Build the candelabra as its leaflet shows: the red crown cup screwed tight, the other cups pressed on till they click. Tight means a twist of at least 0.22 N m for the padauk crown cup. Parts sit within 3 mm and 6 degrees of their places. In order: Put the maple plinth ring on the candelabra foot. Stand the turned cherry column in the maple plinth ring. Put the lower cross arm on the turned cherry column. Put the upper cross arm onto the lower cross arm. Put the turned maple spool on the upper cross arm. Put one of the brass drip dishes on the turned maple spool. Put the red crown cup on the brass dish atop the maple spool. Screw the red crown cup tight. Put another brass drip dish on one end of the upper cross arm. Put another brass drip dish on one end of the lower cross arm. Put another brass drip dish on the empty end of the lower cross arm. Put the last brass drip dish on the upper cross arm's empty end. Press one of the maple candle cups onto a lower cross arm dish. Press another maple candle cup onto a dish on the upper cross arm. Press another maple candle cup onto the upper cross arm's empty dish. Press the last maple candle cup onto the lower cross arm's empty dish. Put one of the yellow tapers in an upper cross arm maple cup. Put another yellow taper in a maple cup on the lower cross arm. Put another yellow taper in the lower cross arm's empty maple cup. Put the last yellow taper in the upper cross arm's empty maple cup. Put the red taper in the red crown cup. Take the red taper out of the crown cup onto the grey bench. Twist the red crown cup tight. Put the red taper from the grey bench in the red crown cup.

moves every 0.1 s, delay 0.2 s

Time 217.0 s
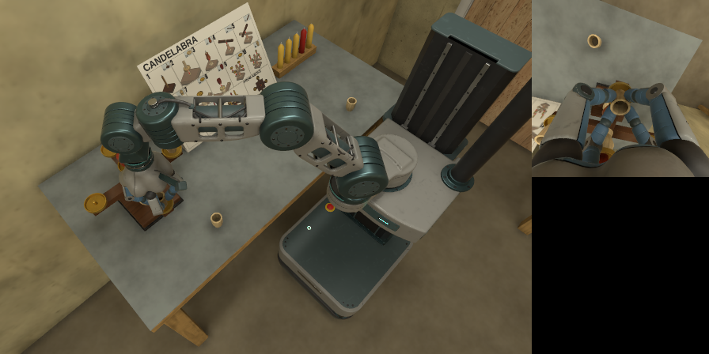C559 R437690348499600499404499471024t500478656i522500657m500521657r479500657e510623354

R499498501
hold
R499499501
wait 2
Rt500511495i481500491m500481490r519500490
R499500501t500501500i499500500m500501500r499500500
Rt500498500i502500500m500502500r498500500
R499498501t500496500i504500500m500504500r496500500
R499487501t500491500i508500500m500510500r490500500
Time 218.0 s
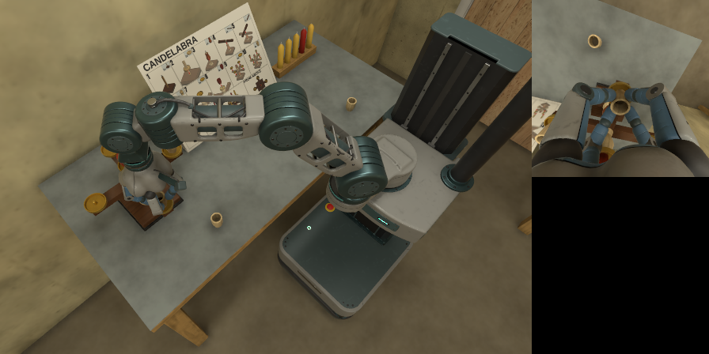C559 R437689348499600499404499471028t500476657i524500658m500523658r477500658e510623355

R502474500500500499500t500490500i508500499
R516471495501498499500t500495501i506500500
R529478491500497499500i502500500
R542496489500495500500
R547516492500494500500t500501500
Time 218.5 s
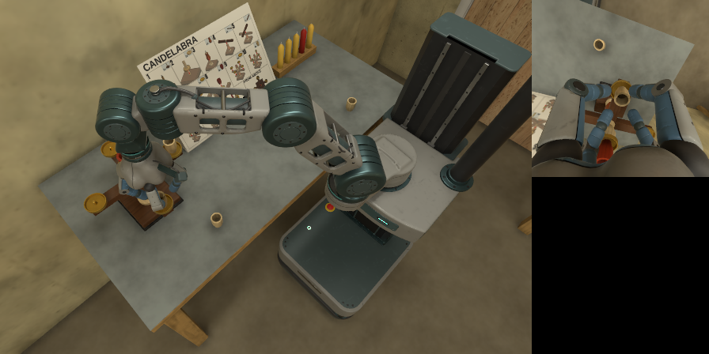C559 R443679346500600500405500469047t500467658i533500657m500533658r468500658e515619354

R545537496500493499500
R538550501501492499500e529493490
R528559509501492499500e515499494
R520560512500492500500e502503499
R513552513500493500500
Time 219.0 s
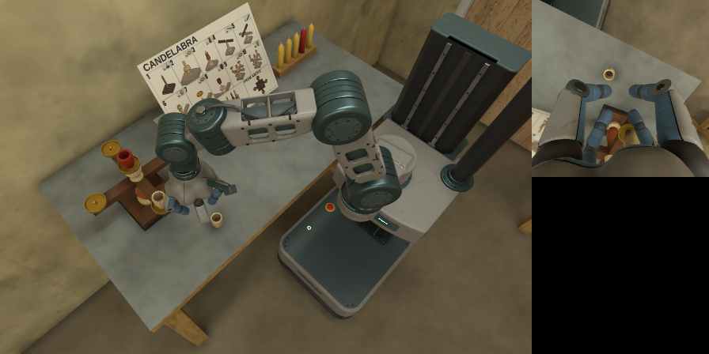C559 R464699346500600500410500457046t500467658i533500657m500533658r467500658e533612349

R508540511500495500500
R504522506
hold
R501500500
hold
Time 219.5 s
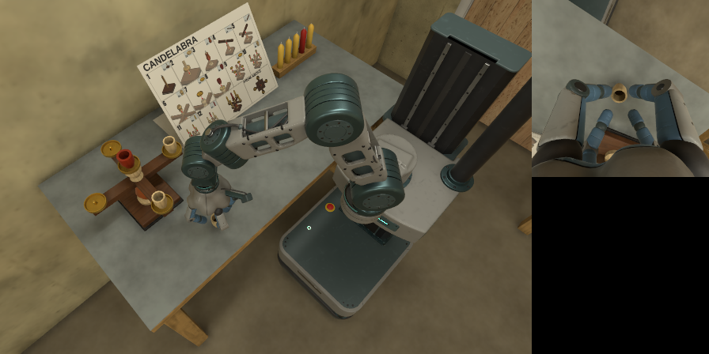C559 R468717350500600499413500450046t500467658i533500657m500533658r467500658e530614350

R500501500
R500510501
R500519501
R500522501
R500518501t500505500i495500500m500494500r506500500
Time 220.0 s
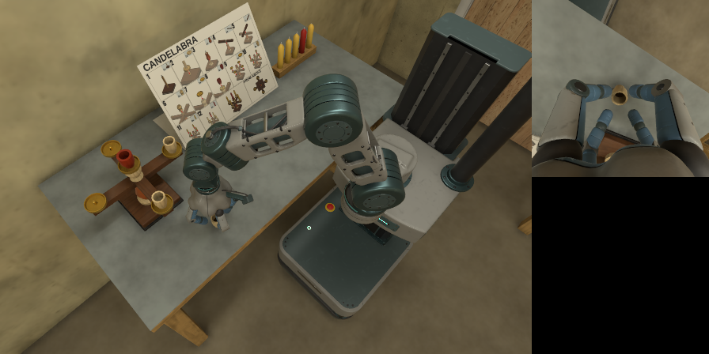C559 R468721350500600500413500450046t500467658i533500657m500533658r467500658e528615350

R501510500
Rt500505500i495500500m500494500r506500500
R500500500t500505500i495500500m500494500r506500500
Rt500505500i495500500m500494500r506500500
Rt500505500i495500500m500494500r506500500
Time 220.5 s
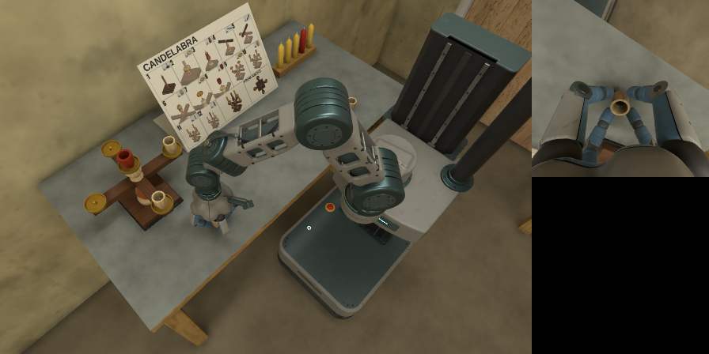C559 R468726351500600500413500450033t500474658i527500657m500526658r474500658e526617351

Rt500501500i495500500m500499500r501500500
Rt500506497i492500497m500491496r509500496
Rt500515493i479500489m500477488r523500488
Rt500522488i469500481m500467480r533500480
Rt500517491i475500486m500473485r526500485
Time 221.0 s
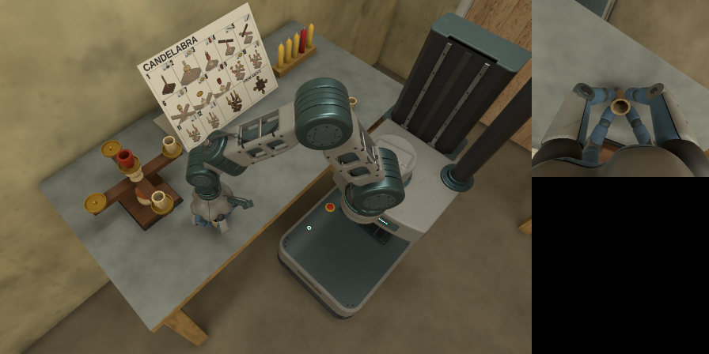C559 R468726351500600500413500450026t500477657i523500658m500523658r478500658e526617351

hold
Rt500516492
hold
R500498500
R500490501500499500500
R500480504500497500500
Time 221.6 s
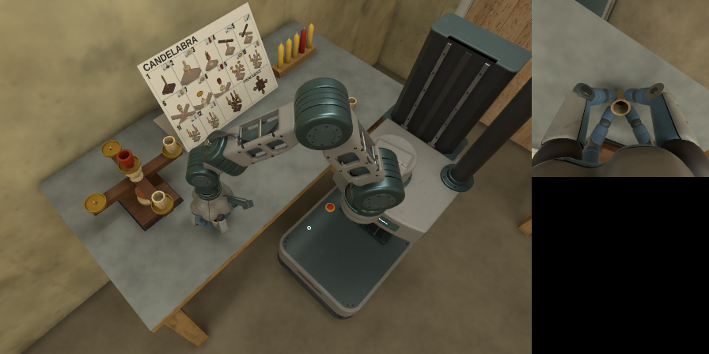C559 R468725351500600500413500450025t500478657i522500657m500522657r478500657e526617351

R500471513500493500500
R500465525500488500500t500517492i474500485m500472484r527500484
R499462536500483499500t500518491i472500484m500470483r529500483
R498461544500479499500t500520489i469500481m500467479r532500480
R495463549501476500500t500522488i466500478m500464477r535500477
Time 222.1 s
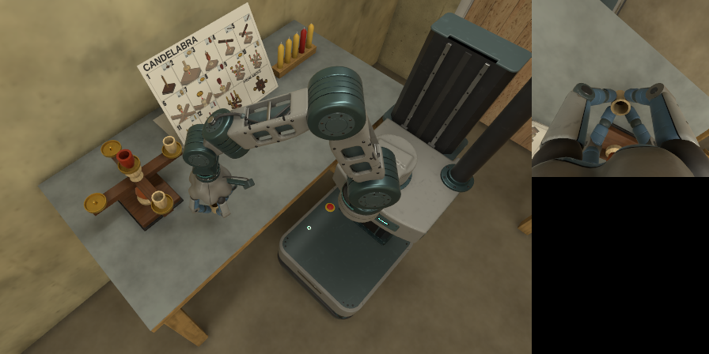C559 R468710360500600500423499436025t500478657i522500657m500522657r478500657e532612355

R492466551501475500500
R487472553500475499500m500464476
R481478555500476499500
R475483555500478500500
R471487553500479500500
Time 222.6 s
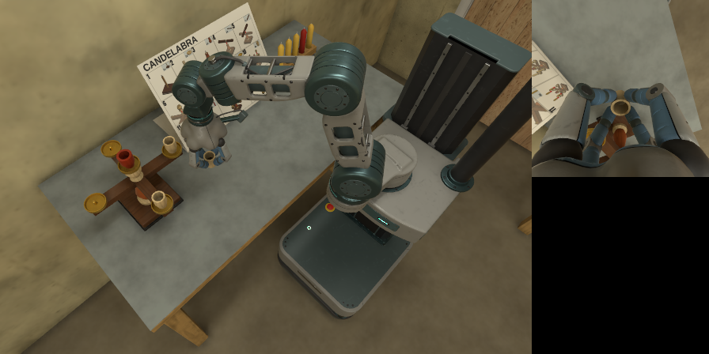C559 R462693388500600500459500409024t500478656i522500657m500522657r478500657e529610367

R467489551500480500500
R464490550500482500500
R462491548500485501500
R462491545500487501500
R466493536500490501500e465530533
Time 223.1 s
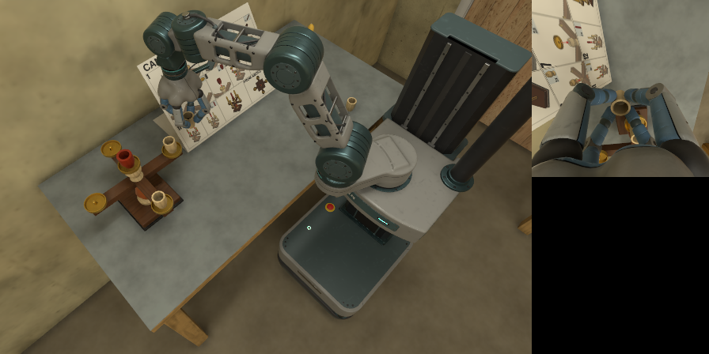C559 R445687415501600500492500400024t500478656i522500657m500522657r478500657e511618388

R473495526500493501500e475526529
R485498513e488513520
R495500506
hold
R500500498
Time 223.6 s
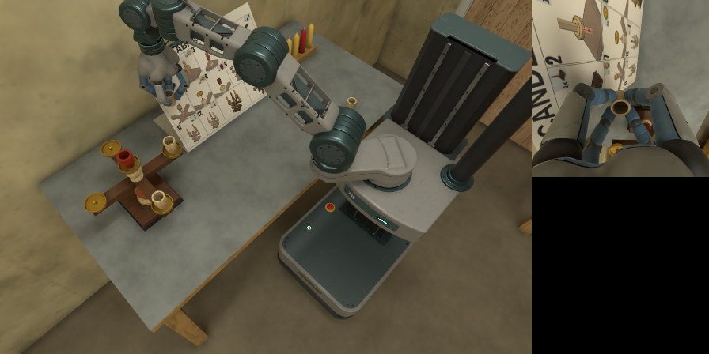C559 R433684427501600500503500400024t500478656i522500657m500522657r478500657e500628401

Re500501497
Re499503497
R500500500500500500500e498504496
R500500499e498504496
R500500500e501499501 B501500500
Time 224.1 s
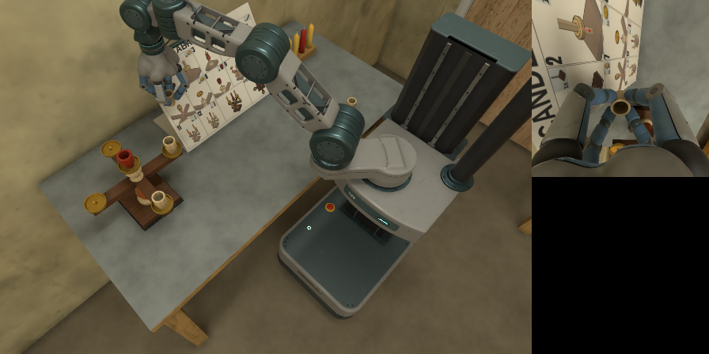C559 R433684427500600500503500400024t500478656i522500657m500522657r478500657e500628401

R500499501 B507500500
B520500499
B533500499
B544500500
B553500500
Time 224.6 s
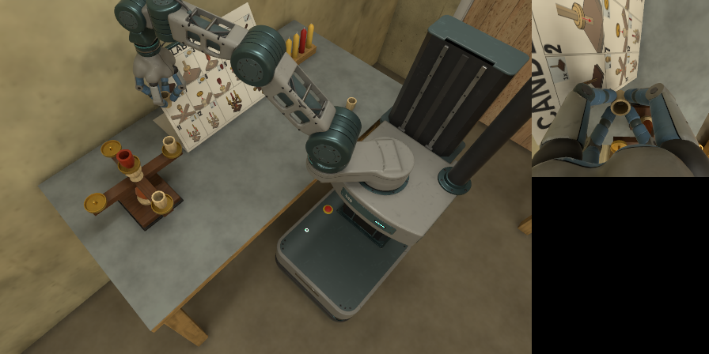C559 R428684421500600500503500400024t500478656i522500657m500522657r478500657e494627396

B558500499
B559500498
B556500498
B550500499
B541500499
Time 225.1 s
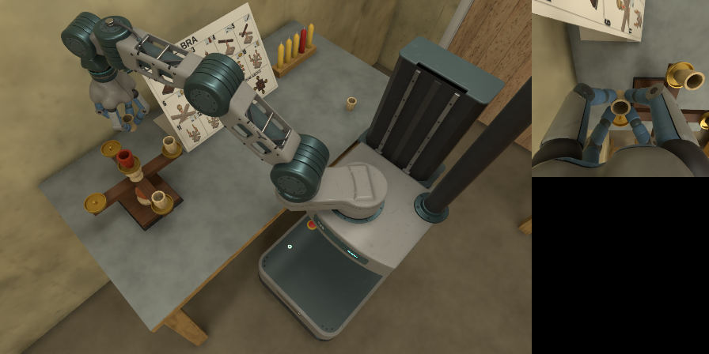C559 R405684400500600500503500400024t500478656i522500657m500522657r478500657e472627374

B530500499
B516500500
hold
hold
hold
